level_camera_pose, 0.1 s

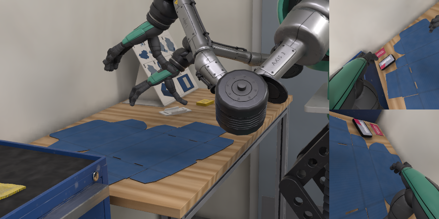R -32 392 1466, -5 100 -1, -99 -5 -12, 96, tips 15 -36 106, 21 130 107, 4 131 108, -13 131 104, -30 123 86. L -61 225 1159, 0 100 0, 89 0 -45, 96, tips 15 36 106, 21 -130 107, 4 -130 108, -13 -131 105, -30 -123 86. Base. Camera 484, -1 26 96, 100 3 0
R492598617495600499401495488096t500500500i500500500m500500500r500500500l500500500 L485556540500600500589500455096t500500500i500500500m500500500r500500500l500500500 B500500500

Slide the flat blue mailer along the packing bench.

R494610612493600498404493472096l499502497 Lm500500499l499497496
